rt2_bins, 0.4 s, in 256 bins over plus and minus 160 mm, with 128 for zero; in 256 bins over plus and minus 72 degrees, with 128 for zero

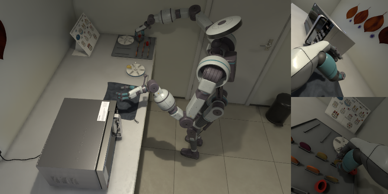R 875 -434 63, 0 0 -100, 97 26 0, 0, tips 21 47 152, 34 66 154, 9 67 154. L 648 480 191, 97 0 -26, 0 -100 0, 56, tips 21 -20 153, 34 -96 154, 9 -96 154. Base. Camera 40 1543 1439, 24 -64 -73, -93 -37 2

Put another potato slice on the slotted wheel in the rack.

0 111 165 158 127 128 146 255 128 128 128 128 128 128 128 128 128 128 128 128 128 128 128 135 128 128 128 128 128 128 128 128 128 128 128 128
